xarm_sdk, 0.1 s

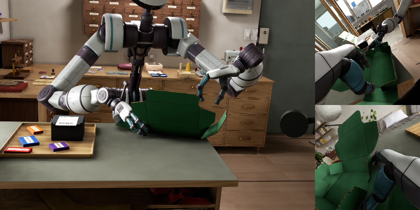R 699 -110 885, 28 82 -50, 95 -32 0, 119, tips 21 -24 144, 29 144 142, 6 145 142. L 775 136 1023, -4 -21 -98, 8 97 -21, 55, tips 22 -20 153, 30 -96 155, 6 -96 154. Base. Camera 2173 -510 1361, -93 27 -24, 27 96 6
right.set_servo_cartesian([698.9, -110.1, 885.4, 179.9, -60.2, 71.3])
right.set_gripper_position(850)
right.move_thumb(21.0, -24.4, 143.9)
right.move_index(29.3, 143.7, 141.5)
right.move_middle(5.9, 144.9, 142.3)
left.set_servo_cartesian([775.2, 136.5, 1022.8, -168.0, -1.1, 175.0])
left.set_gripper_position(393)
left.move_thumb(21.8, -20.5, 153.3)
left.move_index(30.2, -95.8, 154.9)
left.move_middle(5.9, -96.1, 154.3)
base.move(0.0, 0.0, 0.0)

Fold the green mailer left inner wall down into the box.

right.set_servo_cartesian([699.0, -110.1, 884.9, 180.0, -60.2, 71.2])
right.move_thumb(21.0, -26.4, 143.9)
right.move_index(29.3, 144.7, 141.5)
right.move_middle(5.9, 147.9, 141.3)
left.set_servo_cartesian([795.0, 186.1, 1017.0, -165.1, -0.5, 167.9])
left.set_gripper_position(395)
left.move_thumb(21.8, -21.0, 153.3)
left.move_index(30.2, -95.6, 154.9)
left.move_middle(5.8, -95.7, 154.6)
base.move(0.1, 0.0, 0.0)
